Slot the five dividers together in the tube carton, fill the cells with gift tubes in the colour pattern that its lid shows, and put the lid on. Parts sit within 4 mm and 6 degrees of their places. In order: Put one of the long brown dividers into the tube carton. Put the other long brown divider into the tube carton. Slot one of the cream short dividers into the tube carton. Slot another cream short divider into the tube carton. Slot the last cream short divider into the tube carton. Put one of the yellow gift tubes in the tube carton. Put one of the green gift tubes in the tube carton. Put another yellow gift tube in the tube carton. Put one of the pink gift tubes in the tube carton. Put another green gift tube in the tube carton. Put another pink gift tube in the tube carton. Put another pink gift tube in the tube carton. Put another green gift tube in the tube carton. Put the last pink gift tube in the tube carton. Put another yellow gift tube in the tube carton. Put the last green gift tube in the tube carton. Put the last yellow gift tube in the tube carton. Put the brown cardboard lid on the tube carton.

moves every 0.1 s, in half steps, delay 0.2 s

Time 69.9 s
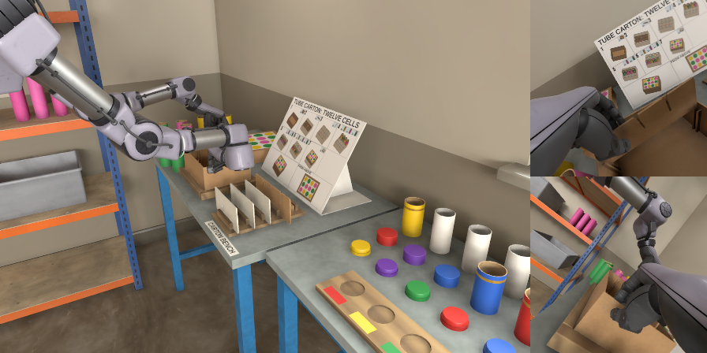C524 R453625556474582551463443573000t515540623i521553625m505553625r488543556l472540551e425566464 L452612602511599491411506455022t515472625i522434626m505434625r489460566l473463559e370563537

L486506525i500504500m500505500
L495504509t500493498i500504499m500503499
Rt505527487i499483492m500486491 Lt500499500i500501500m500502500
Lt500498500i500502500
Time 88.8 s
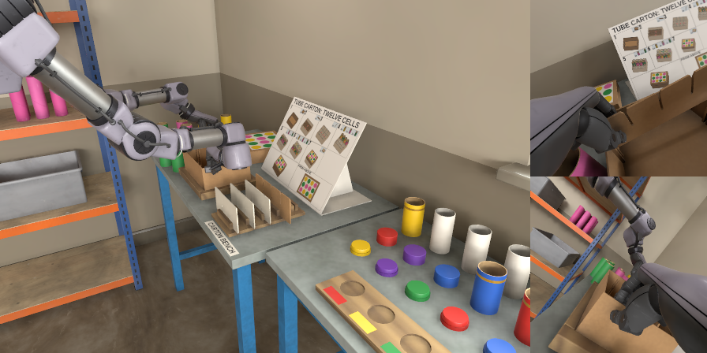C524 R451626557475583550463444574000t514537623i521550624m505550624r488543556l472540551e423566465 L447620608520596479413508452000t514460624i521448625m505448626r488456558l472461551e365560548

L515470506
L517466507
L517466507
L516464509
L516464511
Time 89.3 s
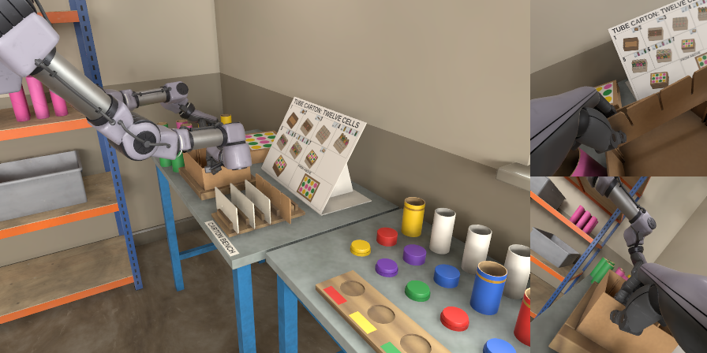C524 R451626556475583550463444574000t514537623i521550624m505550624r488543556l472540551e424566465 L447620608520596479413508452000t513460624i521448625m505448625r488456558l472461551e365560548

L516464511t506469484r500501498l500499499
hold
L515466513
hold
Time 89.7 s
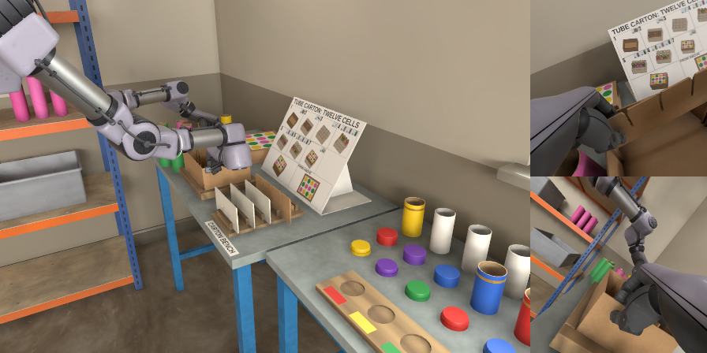C524 R451626556475583550463444574000t514537623i521550624m505550624r488543556l472540551e424566465 L447619608520596479413508452000t513460624i521448625m505448625r488456557l472460551e365560548

L515468513
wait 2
L515468513506502493500
R476502541 L517468513510502488500
R475500543 L518470516510500486500
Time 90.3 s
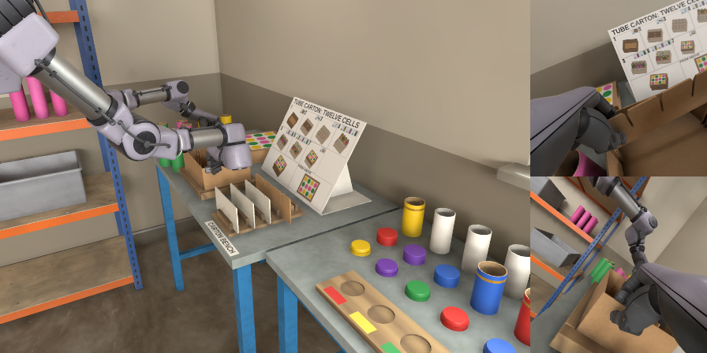C524 R451626556475583550463444574000t514537623i521550624m505550624r488543556l472540551e424566465 L448619608520596479413508452000t512461624i521449625m505449625r488457556l472460550e365560548

L520470516510500486500
R474498545 L522470517510500486500
L525470516511500484500
L525470516510500488500
